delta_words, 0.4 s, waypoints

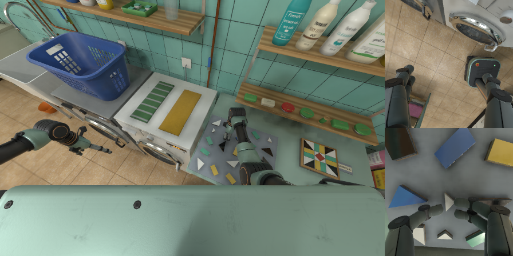R 230 773 393, 0 100 0, -27 0 -96, 17, tips 0 -18 130, 12 17 131, -12 16 131. L -510 644 227, 0 100 0, 100 0 0, 126, tips 0 75 145, 12 -74 147, -12 -74 147. Base. Camera 801, 0 87 50, 100 0 0

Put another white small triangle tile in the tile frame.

R right 2 down 20 near 2 ccw 1 open 1t500500500i500500500m500501500 L right 0 tipaway 0 B500500500
